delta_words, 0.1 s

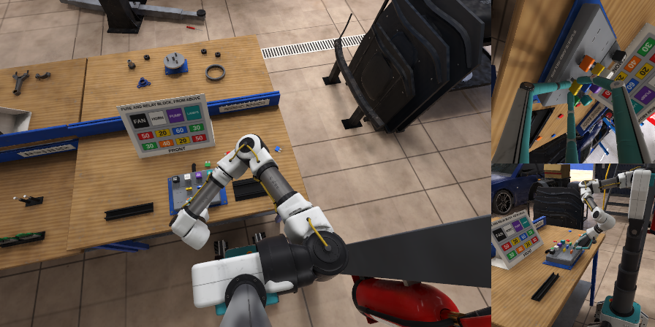R -211 1058 291, -12 73 67, -15 -68 72, 20, tips 0 -12 196, 19 5 198, -18 4 198. Base. Camera 1135, 0 91 41, 100 0 0

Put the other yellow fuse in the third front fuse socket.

R down 7 close 15t500500500i485498496m515498496 B500500500
